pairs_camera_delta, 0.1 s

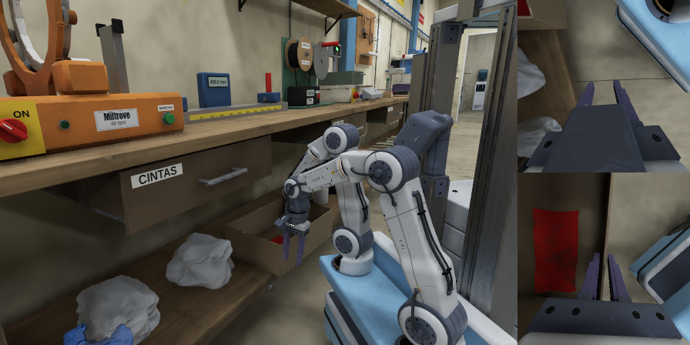R 179 269 1266, 23 85 48, 77 14 -62, 15. L 107 273 961, -4 95 31, 82 21 -54, 36. Camera 707, -3 -96 -26

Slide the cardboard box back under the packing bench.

R: position x=+0 y=-1 z=+0 grip=-6 | L: position x=+0 y=+0 z=+0
